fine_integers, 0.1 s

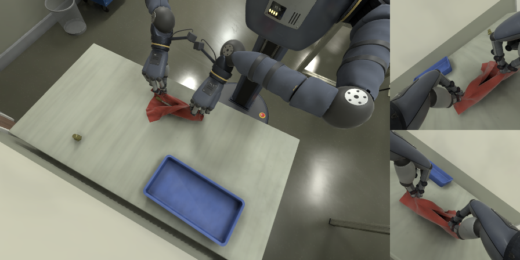R 480 -237 942, 15 17 -97, 96 22 19, 0, tips 15 45 123, 23 48 125, 6 55 126, -10 43 56, -22 41 51. L 482 -96 943, 17 -10 -98, -99 -2 -16, 0, tips 16 -40 126, 27 -50 126, 7 -51 125, -10 -43 56, -22 -42 51. Camera 756 48 1536, -33 -16 -93, -54 84 5
47991,-23704,94244,19190,24387,3544,0,1452,4504,12300,2301,4837,12502,645,5519,12579,-1020,4331,5600,-2213,4141,5131,48177,-9569,94295,-21892,21706,-2930,0,1556,-4022,12566,2669,-4964,12554,668,-5148,12509,-1000,-4299,5594,-2160,-4167,5116

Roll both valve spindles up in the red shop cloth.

47997,-23702,94288,19187,24384,3545,0,1693,6179,11574,2030,3777,11991,521,4380,12041,-1029,4351,5560,-2147,4154,5212,48157,-9564,94311,-21890,21705,-2932,0,1703,-6665,11491,2041,-3735,12041,543,-4175,12004,-1012,-4328,5568,-2099,-4161,5080
